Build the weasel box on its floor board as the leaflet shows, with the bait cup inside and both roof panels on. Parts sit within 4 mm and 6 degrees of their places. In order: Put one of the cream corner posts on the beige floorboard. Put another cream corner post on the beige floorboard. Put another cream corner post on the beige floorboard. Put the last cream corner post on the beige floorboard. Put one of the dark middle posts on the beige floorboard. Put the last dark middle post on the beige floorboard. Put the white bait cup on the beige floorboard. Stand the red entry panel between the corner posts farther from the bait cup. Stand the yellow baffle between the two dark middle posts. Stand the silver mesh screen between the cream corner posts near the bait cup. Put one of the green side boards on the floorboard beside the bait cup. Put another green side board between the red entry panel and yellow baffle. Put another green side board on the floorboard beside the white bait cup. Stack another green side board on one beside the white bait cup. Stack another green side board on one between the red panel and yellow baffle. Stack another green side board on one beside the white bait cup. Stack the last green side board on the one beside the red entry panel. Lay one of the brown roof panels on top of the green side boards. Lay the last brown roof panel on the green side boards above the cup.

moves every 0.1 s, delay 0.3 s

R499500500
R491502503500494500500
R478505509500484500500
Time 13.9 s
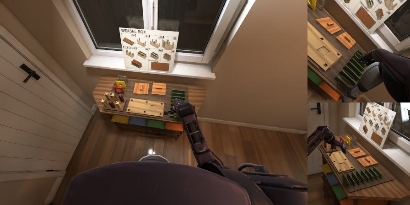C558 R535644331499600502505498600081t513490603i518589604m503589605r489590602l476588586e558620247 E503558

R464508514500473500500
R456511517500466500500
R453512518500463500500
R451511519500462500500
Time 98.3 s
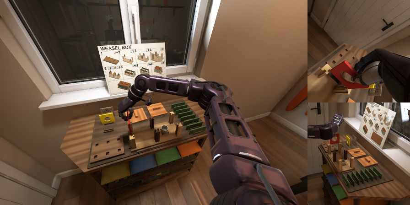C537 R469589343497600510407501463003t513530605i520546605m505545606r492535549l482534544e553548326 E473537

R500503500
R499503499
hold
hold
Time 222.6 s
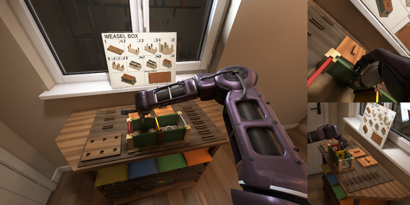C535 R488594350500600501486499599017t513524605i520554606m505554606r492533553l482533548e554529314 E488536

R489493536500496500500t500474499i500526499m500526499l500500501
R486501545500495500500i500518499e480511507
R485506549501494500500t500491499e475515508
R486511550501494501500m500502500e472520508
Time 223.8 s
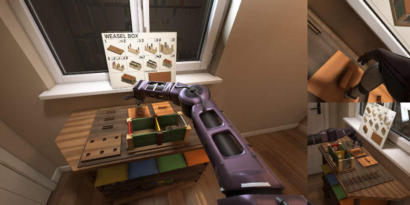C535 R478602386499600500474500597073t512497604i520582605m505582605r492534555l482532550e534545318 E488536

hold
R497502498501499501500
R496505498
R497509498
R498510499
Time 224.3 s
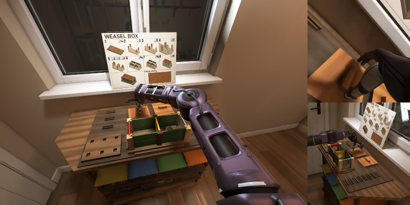C535 R478605387499600501474499597073t512497604i520582605m505582605r492534555l482532550e533548318 E488536

R498511499
R499511499t500506500i500495500m500495500
R499507498
Rt500506500i500495500m500495500
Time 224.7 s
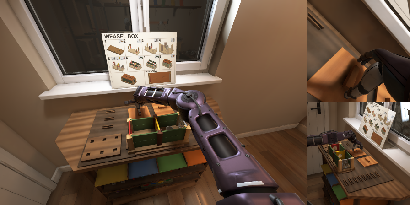C535 R477609386498600502473498596073t512497604i520582605m505582605r492534555l482532550e532550318 E488536

Rt500505500i500495500m500495500
Rt500506500i500495500m500495500
Rt500501500i500495500m500495500
Rt500503500i500499500m500499500
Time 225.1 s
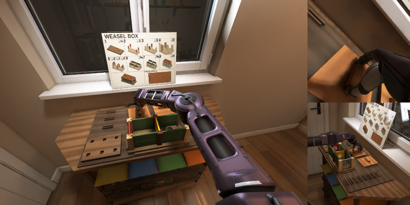C535 R477612386498600502473498596062t513502604i520577605m505577605r492534555l482532550e532552318 E488536

Rt500511500i500496500m500496500r500500499l500501499
Rt501519499i500493500m500493499r500500497l501500498
Rt501521499i499491500m500491499l501500498
Rt501520498i499490500m500490499l501500498
Ri499489500r500500498l500500498
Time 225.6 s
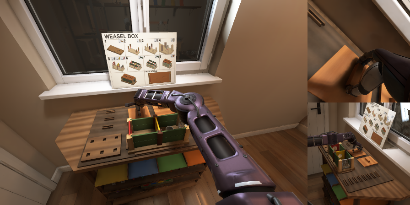C535 R477612386498600502473498596056t513505604i520574605m505574605r492534555l482533549e532552318 E488536

Rr500500498l500500498
Rr500500498l500500498
R499498499
R499490499r500500498l500501498
R500481499
R501469497500499500500e505480500
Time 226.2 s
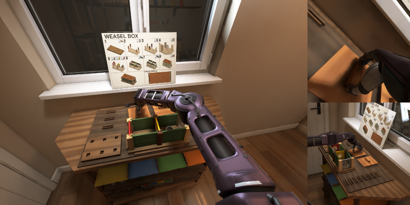C535 R477612386498600502473498596055t513506604i520573605m505573605r492533550l482533545e532552318 E488536

R502460494500496500500r500501499l500501499e509474500
R503452487500491500500
R505451479500484500500
R508455470500477499500
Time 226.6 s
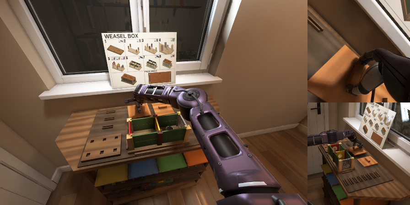C535 R477603386498600502472498596055t513506604i520573605m505573605r492533549l482534544e533548318 E488536

R509462463499470500500r500501499l500501500
R509474459499466500500
R509485459499464500500e537500493
R509492462500464500500e531505494
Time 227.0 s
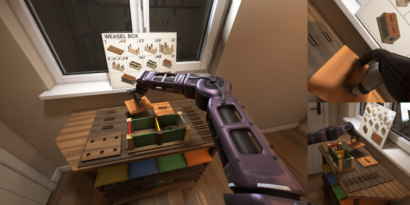C535 R480585377498600502450498586055t513506604i520573605m506573605r492534548l482535543e544537317 E488536

R508495464500464500500r499501499
R508497463499463500500
R508499463499463499500
R509499462499463499500
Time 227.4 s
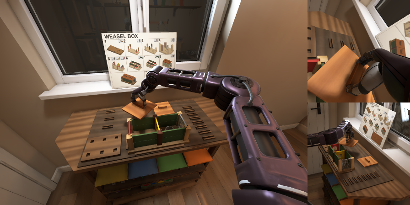C535 R483579362498600501415498553055t513506604i520573605m506573605r492535547l482535543e559535314 E488536

R508499463499465500500
R508503466499471500500e508507498
R507507471499480500500
R504508481500489500500
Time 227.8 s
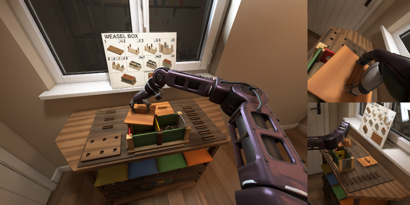C535 R486579347499600500400499505055t513506604i520573605m506573605r491536547l482535543e566541313 E488536

R502507492
hold
hold
hold
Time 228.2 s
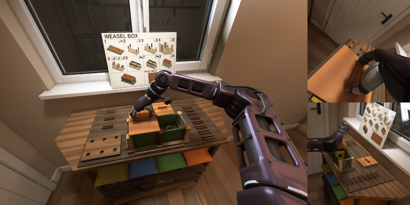C535 R488581338498600499402498481055t513506604i520573605m506573605r491536547l482535543e569543312 E488536

hold
R499502497499500500500
R499504497498500501500
R499504497
R499503498
